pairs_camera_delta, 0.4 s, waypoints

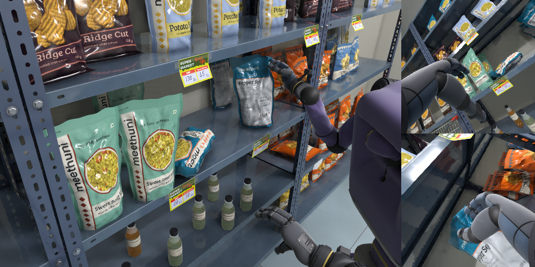R 288 -276 1296, -90 -44 6, 27 -45 85, 36, tips 17 17 106, 26 69 106, 7 69 106. L 171 240 777, -63 21 75, 42 90 9, 83, tips 17 11 104, 26 -92 107, 7 -92 107. Camera 1547, -1 -89 -46

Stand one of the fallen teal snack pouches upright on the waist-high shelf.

R: position x=-4 y=+1 z=+0 rotation rx=-0.1 ry=+0.0 rz=-0.1 grip=-3 thumb thumb_x=+0 thumb_y=+0 thumb_z=+0 index index_x=+0 index_y=-3 index_z=+1 middle middle_x=+0 middle_y=-3 middle_z=+1 | L: position x=+0 y=+0 z=+0
